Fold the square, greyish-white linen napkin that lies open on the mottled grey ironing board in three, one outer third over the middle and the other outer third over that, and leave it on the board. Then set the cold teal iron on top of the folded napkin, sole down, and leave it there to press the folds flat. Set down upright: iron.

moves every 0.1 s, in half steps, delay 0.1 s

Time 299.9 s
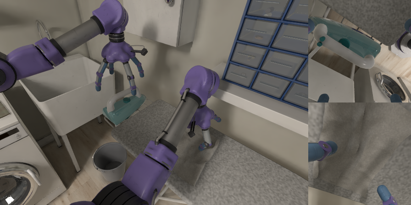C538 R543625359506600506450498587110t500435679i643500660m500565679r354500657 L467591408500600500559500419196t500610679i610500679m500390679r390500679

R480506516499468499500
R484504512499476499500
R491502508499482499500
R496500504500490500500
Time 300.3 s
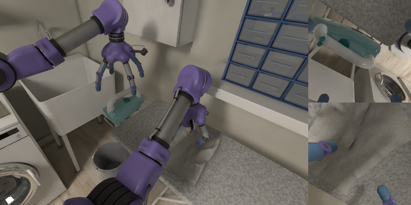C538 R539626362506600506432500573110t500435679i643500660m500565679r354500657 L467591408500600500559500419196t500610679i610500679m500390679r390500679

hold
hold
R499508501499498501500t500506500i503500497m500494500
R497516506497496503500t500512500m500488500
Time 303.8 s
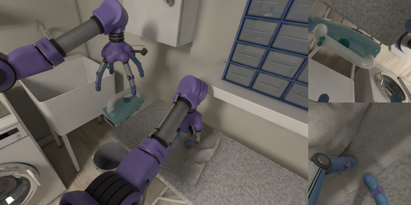C538 R538639364501600501426500568026t500477679i646500658m500523678r354500657 L467591408500600500559500419196t500610679i610500679m500390679r390500679

Rt500502500m500496500
R497508500t500499500m500496500
Rm500496500
Rm500496500
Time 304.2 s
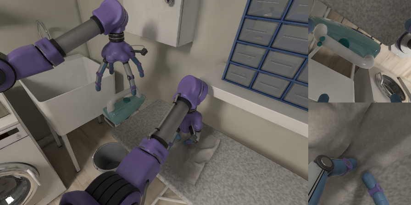C538 R538639364501600501426500568020t500479679i646500658m500519678r354500657 L467591408500600500559500419196t500610679i610500679m500390679r390500679

Rm500496500
R499510499500500500500m500496500
Rm500496500
Rm500496500
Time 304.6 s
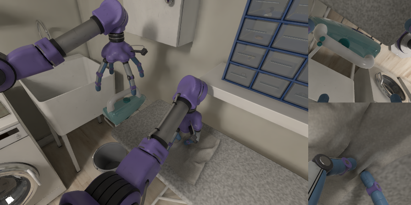C538 R538639364501600501426500568016t500479679i646500658m500514679r354500657 L467591408500600500559500419196t500610679i610500679m500390679r390500679

R500508497m500496500
Rm500496500
Rm500496500
Rm500496500
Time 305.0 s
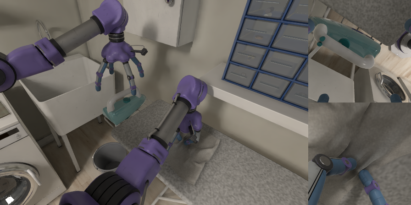C538 R538639364501600501426500568012t500479679i646500658m500510679r354500657 L467591408500600500559500419196t500610679i610500679m500390679r390500679

Rm500495502
Rm500495502
R500510497t500505498m500494497r501500501
Rt500513494i497500503m500485488r505500505
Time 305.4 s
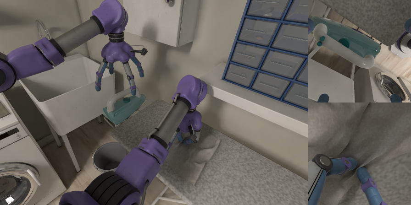C538 R537638364501600502426500567006t500478679i646500658m500504680r354500657 L467591408500600500559500419196t500610679i610500679m500390679r390500679

R502510496t500519490i493500506m500477480r507500506
Rt500517490i492500507m500478481r508500507
Ri492500506r509500507
R500506500i492500506m499481485r507500505
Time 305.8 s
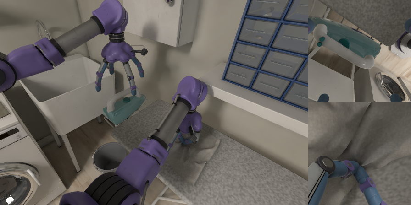C538 R538639364501600501426500568000t500486676i639500663m501497674r363500665 L467591408500600500559500419196t500610679i610500679m500390679r390500679

Ri492500506r506500504
Ri492500505r504500503
R500508500i494500504r505500503
hold
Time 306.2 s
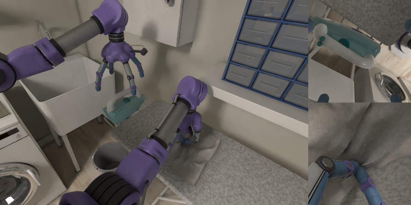C538 R538639364501600501426500568000t500485676i629500671m501498674r370500670 L467591408500600500559500419196t500610679i610500679m500390679r390500679

Ri495500503r502500501
Ri497500502r503500501
Rr503500502
Ri499500500r504500502
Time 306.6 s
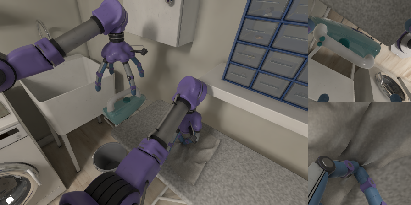C538 R538640364502600501426501568000t500485676i625500673m501498674r375500673 L467591408500600500559500419196t500610679i610500679m500390679r390500679

R500506500i500500499r504500502
Ri499500500r502500501
Ri496500502r502500501
Ri494500503r502500501
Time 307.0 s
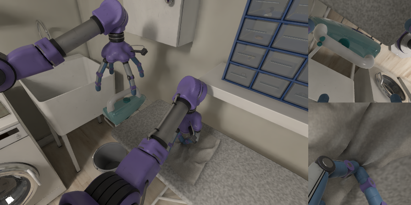C538 R538639364501600501426501568000t500485676i624500673m501498674r379500675 L467591408500600500559500419196t500610679i610500679m500390679r390500679

hold
R500500500i496500501
R503496497i497500501r502500500
R507488493503500500500i497500501
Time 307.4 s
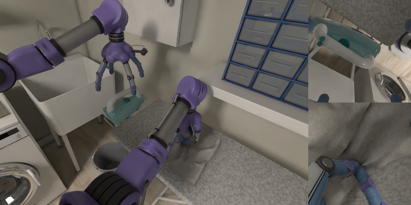C538 R538639364501600501426500568000t500485677i617500676m501498674r381500676 L467591408500600500559500419196t500610679i610500679m500390679r390500679

R510474488506500497500r502500501
R515464484504498496500r502500501
R524464475503498497500
R525474477501500499500t500500502i530500481m499503505r471500481
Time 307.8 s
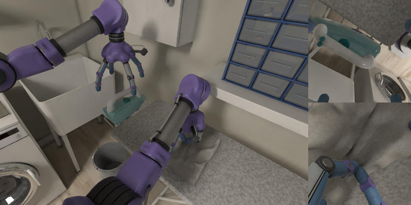C538 R540635361503600503426500567000t500485677i616500677m501498674r383500677 L467591408500600500559500419196t500610679i610500679m500390679r390500679

R516490485
Rt500503501i523500484
Rt500505500m500505500
Rt500506499
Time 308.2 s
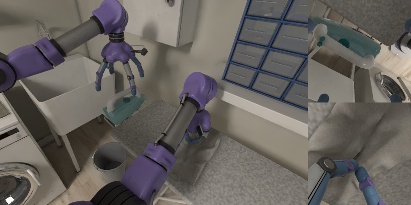C538 R543632358504600504426500567000t500485679i644500659m500502680r355500659 L467591408500600500559500419196t500610679i610500679m500390679r390500679

R497500503t500496499m500517501
R487498509t500486501m500522502
R480496513t500485500m500521501
R480496513m500512499
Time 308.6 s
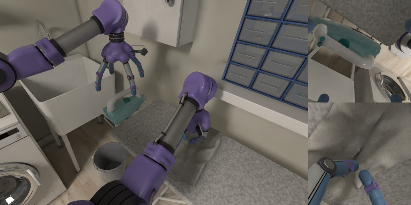C538 R542631359504600504426500567015t500481679i645500658m500516680r354500658 L467591408500600500559500419196t500610679i610500679m500390679r390500679

R484498509
hold
Rm500501500
hold
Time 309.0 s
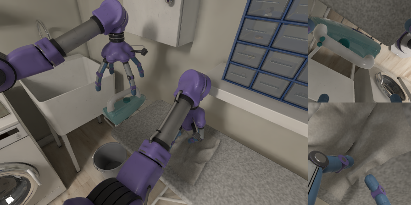C538 R539631361504600504426500567035t500472679i645500658m500527679r354500658 L467591408500600500559500419196t500610679i610500679m500390679r390500679

hold
R503516503497500503500t500501499m500498499
R504532507496500504500t500506497i497500503m500491496r502500501
R504536507496500504500t500502499i500500501m500496498r500499500
R503526503t500507497i496500504m500489495r503500502
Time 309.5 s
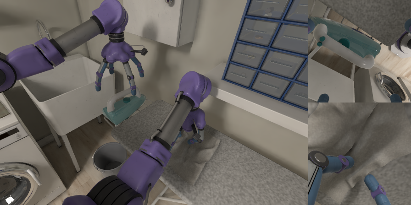C538 R539634362502600502426500567031t500474677i645500658m500525677r355500659 L467591408500600500559500419196t500610679i610500679m500390679r390500679

R500516500t500512494i494500505m500483491r508500506
R499506499500500500500t500513493i491500507m500482490r508500506
Rt500492504i504500496m500511506r495500496
Rt500488507
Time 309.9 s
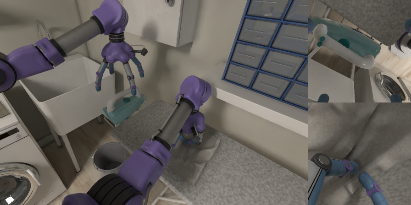C538 R539638362501600501426500567001t500487671i639500664m500508669r362500664 L467591408500600500559500419196t500610679i610500679m500390679r390500679

Rm500516509
R500502500
R500504500t500501500
R500508500
